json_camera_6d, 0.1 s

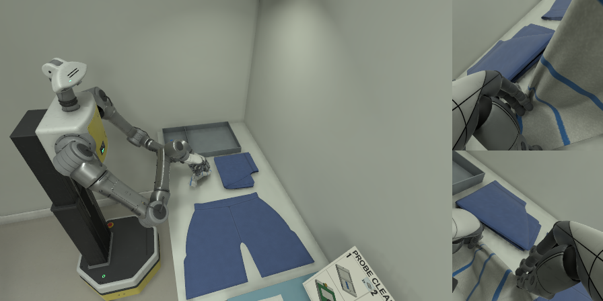R -174 120 1382, -6 76 65, 97 -12 23, 0, tips 17 43 135, 25 54 136, 6 54 135, -11 52 132. L -173 141 1582, -7 76 65, -99 1 -11, 54, tips 13 -16 134, 25 -85 136, 6 -87 136, -11 -86 131. Base. Camera 1159, 6 -76 -65
{"right": {"position": [-0.174, 0.120, 1.382], "rotation": [-0.250, -0.641, 0.726, 0.967, -0.120, 0.226], "gripper": 0.000, "thumb": [0.017, 0.043, 0.135], "index": [0.025, 0.054, 0.136], "middle": [0.006, 0.054, 0.135], "ring": [-0.011, 0.052, 0.132]}, "left": {"position": [-0.173, 0.141, 1.582], "rotation": [0.092, 0.652, -0.753, -0.994, 0.010, -0.113], "gripper": 0.054, "thumb": [0.013, -0.016, 0.134], "index": [0.025, -0.085, 0.136], "middle": [0.006, -0.087, 0.136], "ring": [-0.011, -0.086, 0.131]}, "base": [0.000, 0.000, 0.000]}

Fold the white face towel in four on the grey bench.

{"right": {"position": [-0.174, 0.120, 1.382], "rotation": [-0.249, -0.641, 0.726, 0.967, -0.120, 0.226], "gripper": 0.000, "thumb": [0.020, 0.072, 0.122], "index": [0.020, 0.036, 0.127], "middle": [0.006, 0.046, 0.131], "ring": [-0.011, 0.052, 0.132]}, "left": {"position": [-0.174, 0.139, 1.581], "rotation": [0.092, 0.652, -0.753, -0.993, 0.006, -0.117], "gripper": 0.047, "thumb": [0.013, -0.020, 0.134], "index": [0.025, -0.080, 0.135], "middle": [0.006, -0.082, 0.136], "ring": [-0.011, -0.082, 0.131]}, "base": [0.000, 0.000, 0.000]}
